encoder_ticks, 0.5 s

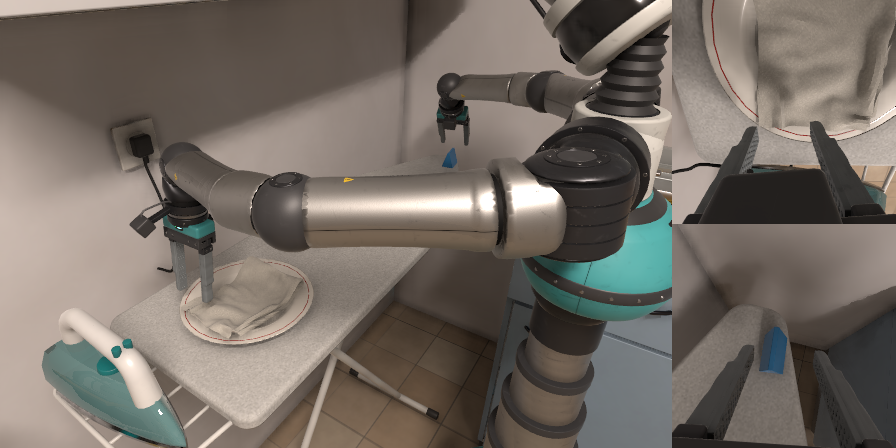R joints 78 62 -83 51 -126 73 76, 454 -632 970, 9 -56 -82, -99 -17 1, 60. L joints 84 32 -86 49 79 -87 -68, 552 286 952, 3 11 -99, -100 -8 -4, 52. Torso joints 280. Camera -26 641 1435, 52 -70 -50, -81 -58 -3
2930,2755,1102,2629,615,2878,2914,60,3000,2417,1066,2610,2947,1059,1273,52,280

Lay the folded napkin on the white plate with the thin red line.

2930,2754,1103,2627,615,2878,2914,60,2976,2381,1053,2565,2898,1108,1365,38,280
